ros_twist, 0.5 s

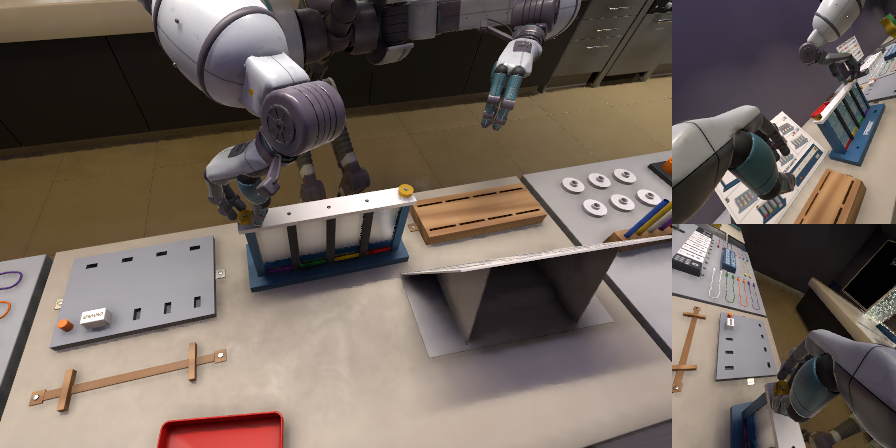R 700 -438 198, -2 -2 -100, -72 -69 3, 24, tips 22 34 153, 31 81 155, 6 77 155. L 682 124 244, 32 -32 -89, -62 64 -45, 31, tips 21 -32 153, 30 -83 155, 6 -84 155. Camera 1136 -459 669, -57 27 -78, 41 91 2

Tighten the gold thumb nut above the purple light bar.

right_twist: {linear: {x: 0.000, y: 0.000, z: 0.000}, angular: {x: 0.00, y: 0.00, z: 0.00}}
right_gripper: {position: 0.041}
right_thumb: {thumb_x: 0.000, thumb_y: -0.015, thumb_z: 0.000}
right_index: {index_x: -0.002, index_y: 0.018, index_z: -0.002}
right_middle: {middle_x: 0.000, middle_y: 0.020, middle_z: 0.000}
left_twist: {linear: {x: 0.000, y: 0.000, z: 0.000}, angular: {x: 0.00, y: 0.00, z: 0.00}}
left_gripper: {position: 0.031}
left_thumb: {thumb_x: 0.000, thumb_y: 0.000, thumb_z: 0.000}
left_index: {index_x: 0.000, index_y: 0.000, index_z: 0.000}
left_middle: {middle_x: 0.000, middle_y: 0.000, middle_z: 0.000}
